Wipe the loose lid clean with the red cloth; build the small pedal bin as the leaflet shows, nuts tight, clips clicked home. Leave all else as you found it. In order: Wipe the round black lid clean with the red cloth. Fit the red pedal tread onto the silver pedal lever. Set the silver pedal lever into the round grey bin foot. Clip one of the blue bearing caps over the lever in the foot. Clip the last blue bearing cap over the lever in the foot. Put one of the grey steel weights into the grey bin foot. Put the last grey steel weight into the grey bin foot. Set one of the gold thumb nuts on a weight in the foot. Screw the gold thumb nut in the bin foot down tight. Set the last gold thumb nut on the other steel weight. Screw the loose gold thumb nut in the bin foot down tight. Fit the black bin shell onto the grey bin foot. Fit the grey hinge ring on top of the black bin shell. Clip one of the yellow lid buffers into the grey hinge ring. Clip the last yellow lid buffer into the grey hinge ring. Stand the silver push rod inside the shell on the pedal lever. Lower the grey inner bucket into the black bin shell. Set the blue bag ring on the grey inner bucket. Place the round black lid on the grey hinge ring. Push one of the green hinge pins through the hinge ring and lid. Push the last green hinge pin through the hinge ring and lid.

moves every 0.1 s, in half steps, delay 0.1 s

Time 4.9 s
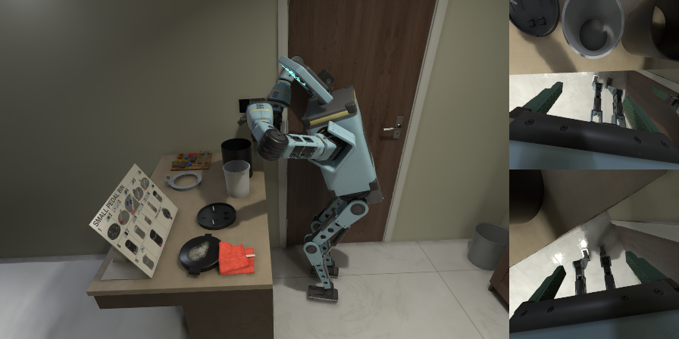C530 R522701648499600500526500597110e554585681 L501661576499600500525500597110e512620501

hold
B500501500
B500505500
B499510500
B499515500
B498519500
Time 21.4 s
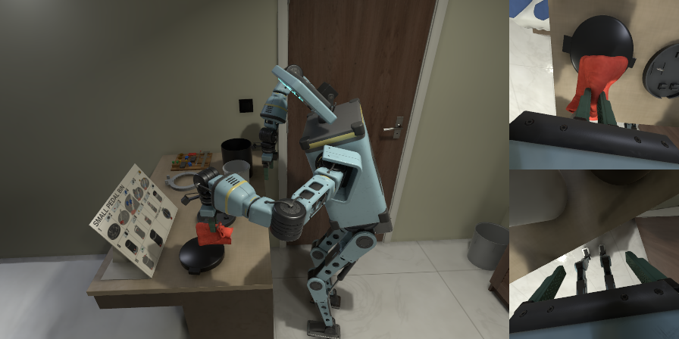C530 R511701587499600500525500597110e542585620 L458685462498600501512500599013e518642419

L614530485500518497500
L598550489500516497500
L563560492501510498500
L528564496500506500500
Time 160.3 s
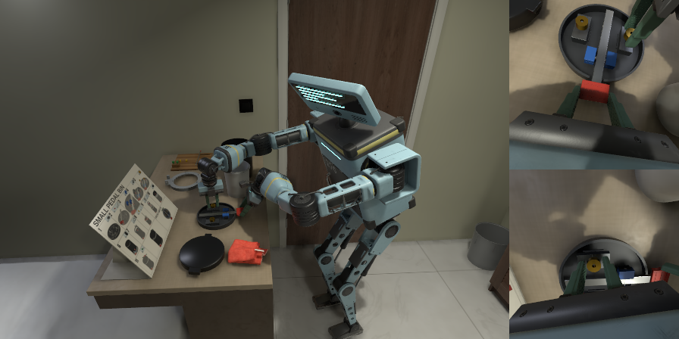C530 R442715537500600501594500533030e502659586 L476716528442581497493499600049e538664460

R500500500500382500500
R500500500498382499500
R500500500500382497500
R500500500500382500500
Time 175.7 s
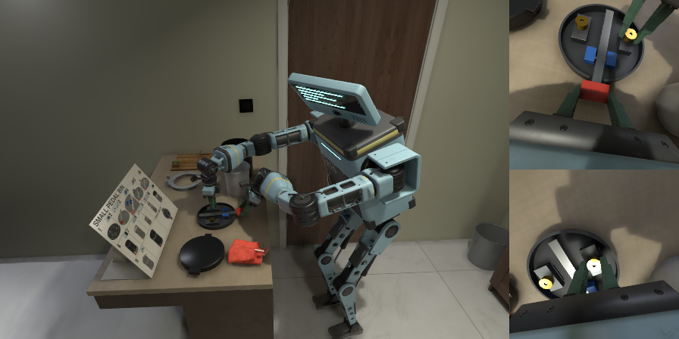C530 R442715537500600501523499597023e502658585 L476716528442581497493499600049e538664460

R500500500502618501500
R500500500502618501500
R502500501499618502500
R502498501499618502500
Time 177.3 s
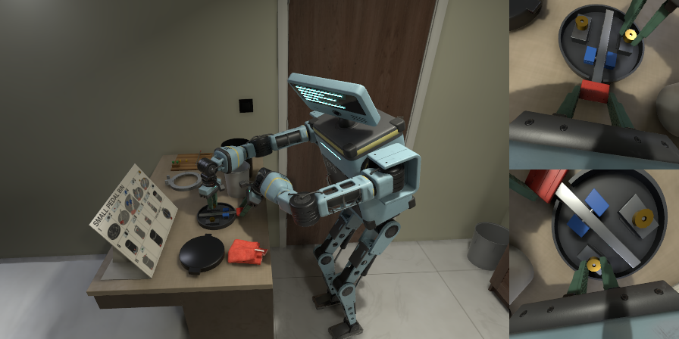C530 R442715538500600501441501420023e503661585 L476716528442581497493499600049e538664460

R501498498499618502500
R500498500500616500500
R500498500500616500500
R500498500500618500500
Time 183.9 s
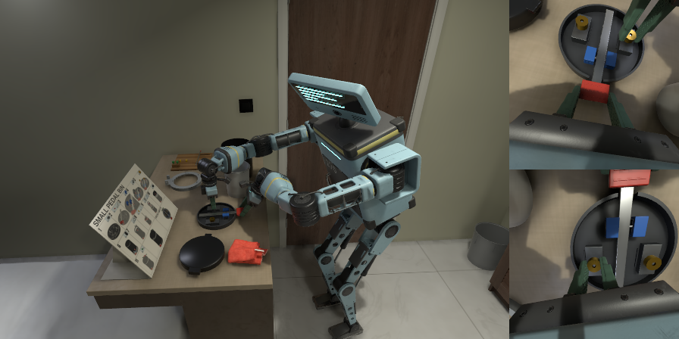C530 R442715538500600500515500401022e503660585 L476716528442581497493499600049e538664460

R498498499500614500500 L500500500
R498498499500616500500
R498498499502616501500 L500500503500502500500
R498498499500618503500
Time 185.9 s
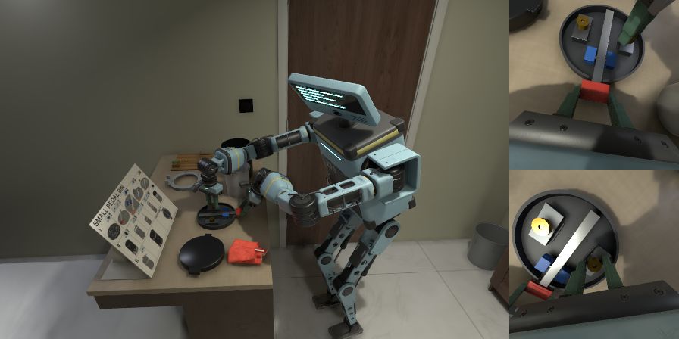C530 R442714537500600501417500556031e503663584 L476716528442581497494499600049e538664460

R498418529500470500500
R498408553500446500500
R497416575500430500500
R494428588500424500500e492478571
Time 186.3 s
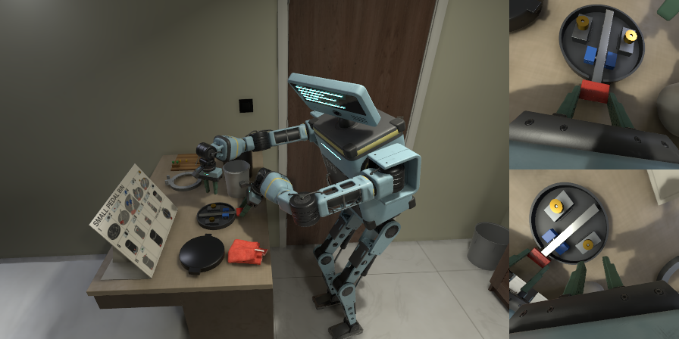C530 R441696545499600501405499530031e501657591 L476716528442581497494499600049e538664460

R490440590501424498500
R486448589501424498500
R484458588501422498500e501462558
R483460587500422500500
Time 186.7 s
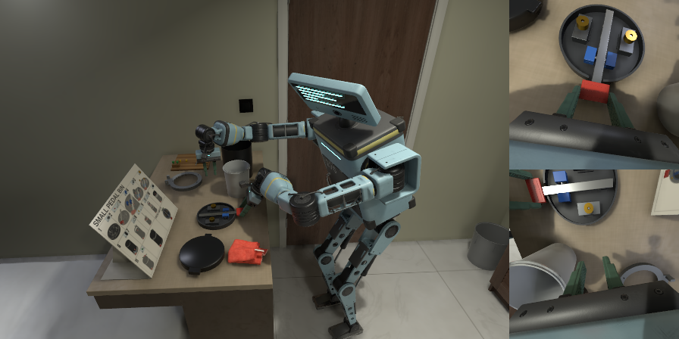C530 R439683565500600501404500473031e500651605 L476716528442581497494499600049e538664460

R484464585498422499500
R484468585498422499500
R485472586500422500500
R490474587502422501500
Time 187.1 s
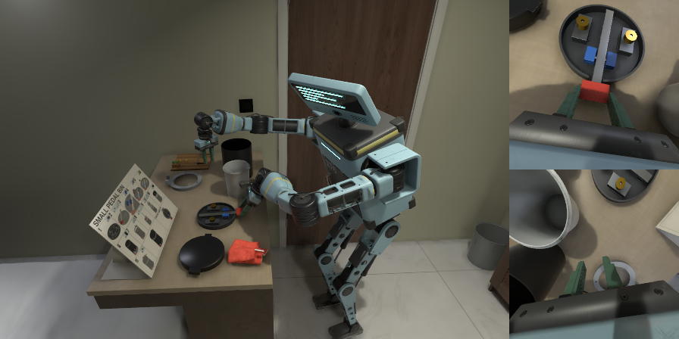C530 R435675586500600500441500420031e501643618 L476716528442581497494499600049e538664460

R497476588502422501500
R504476588500422500500
R516476592500422500500e523482567
R528476596500422500500e531482578
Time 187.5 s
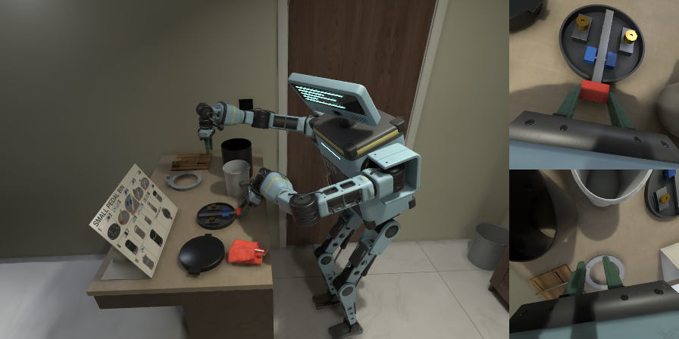C530 R435671603500600500488500401031e504641626 L476716528442581497493499600049e538664460

R542480601500424500500e543484590
R552480604500426500500e551488593
R561484605500442500500e558488593
R565488601501460498500e564496585
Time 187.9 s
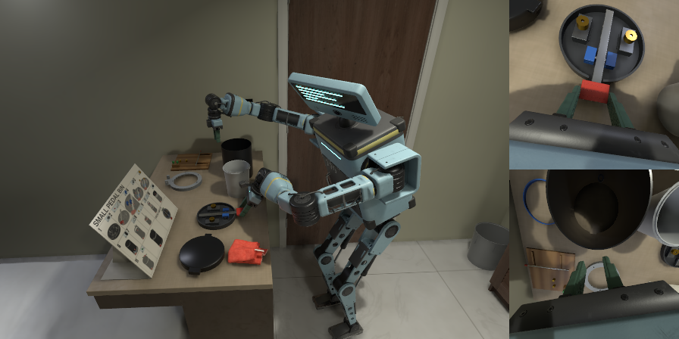C530 R445666625499600500542500409031e513638645 L476716528442581497493499600049e538664460

R559494584500480500500 L502500501
R546506562498494499500
R526524535
R509536512
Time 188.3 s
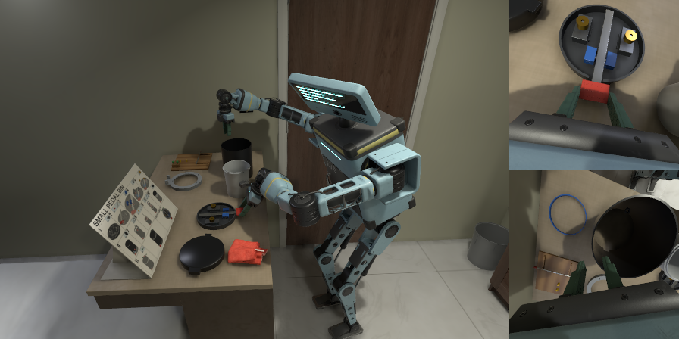C530 R457667642500600499554500416031e527639663 L476716528442581497494499600049e538664460

R500526500
hold
R500500500
hold
R498498499500502500493
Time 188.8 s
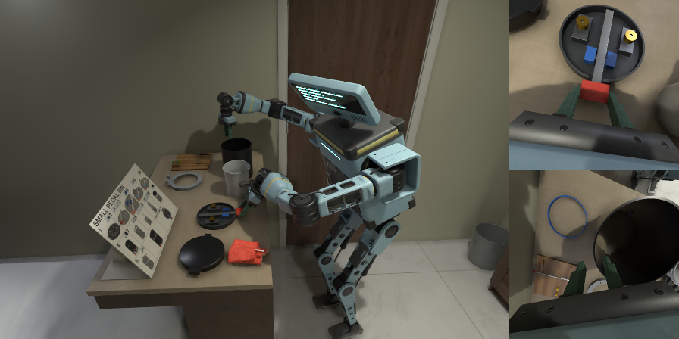C530 R457671642500600499554499416031e527640663 L476716528442581497494499600049e538664460

R486486485500508500500
R475476466500514500500
R480474443500522500500
R496476422502532501500
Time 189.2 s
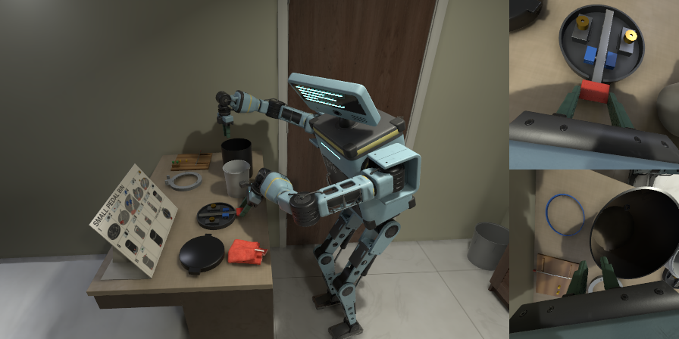C530 R454668638500600499549499413024e524639660 L476716528442581497494499600049e538664459

R521480406502538501500e486480482
R543482395500540500500e496480492
R558480399500540500500e501474496
R561484408498538499500e501478496
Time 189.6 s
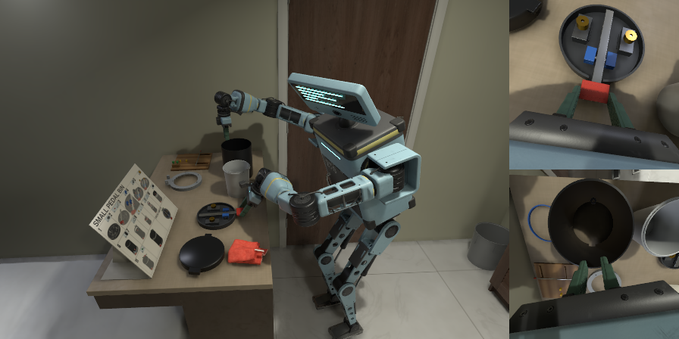C530 R458663619499600500524500403024e520635656 L476716528442581497494499600049e538664459

R547496433498528499500e501488498
R531522458500518497500
R516540479
R506550495
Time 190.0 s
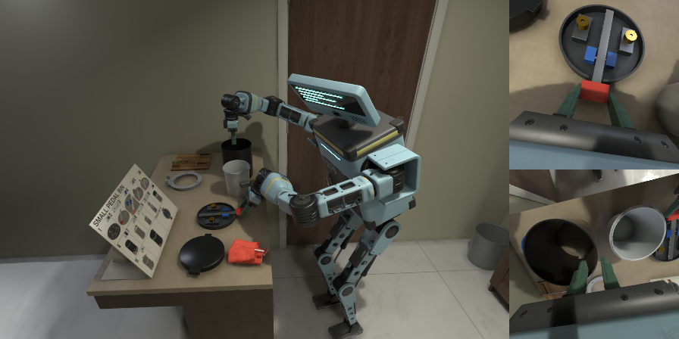C530 R468663603500600501502501400024e520633655 L476716528441581497494499600049e537665459

R502538501
hold
hold
R502524501499498502500
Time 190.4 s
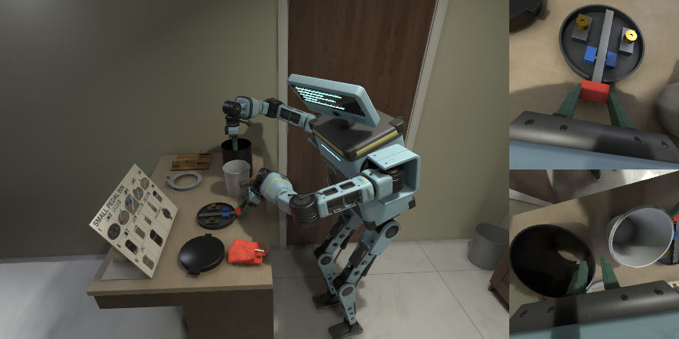C530 R469670603500600500501500400024e521636656 L476716528442581497494499600049e537665459

R503548502499496502500
R502560504
R500554500
R500534500
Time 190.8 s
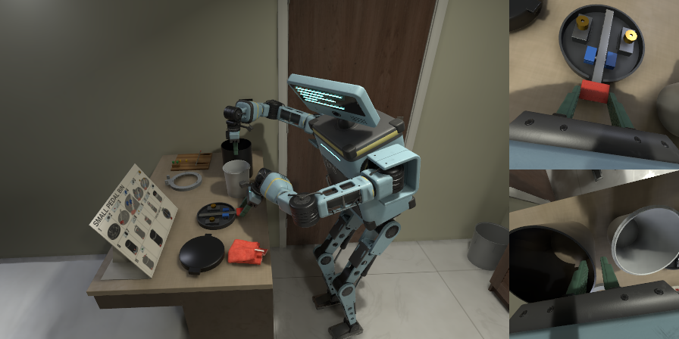C530 R469679603500600500503500400024e522639658 L476716528441581497494499600049e537665459

R500512500
hold
hold
R500500500500500500476 L502500501500500500510
L502500501500500500509
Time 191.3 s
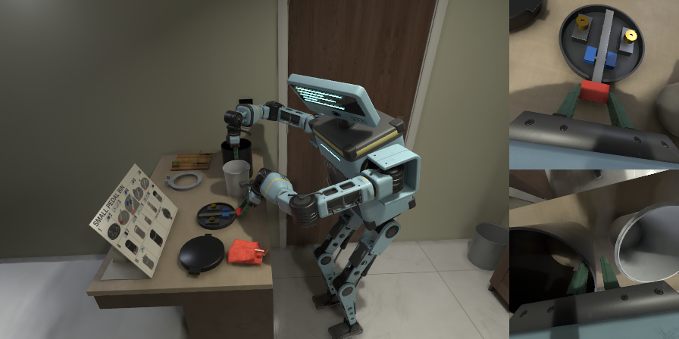C530 R469683603499600500503500400024e522641658 L476716528442581497494499600049e537665459

hold
hold
hold
hold
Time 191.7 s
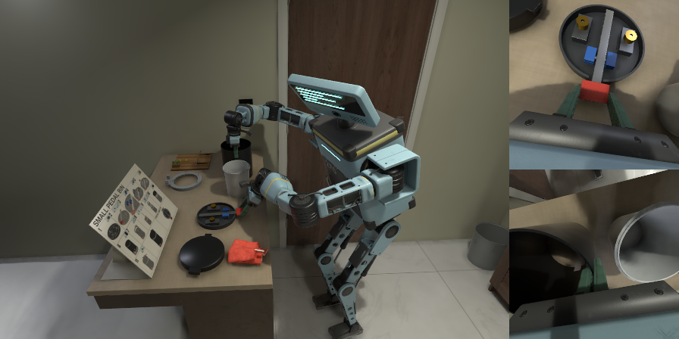C530 R469683603499600500503500400002e522641658 L476716528441581497493499600049e537665459

L500500500
hold
R500488500 L498482499
R500466500 L500450500e500470497
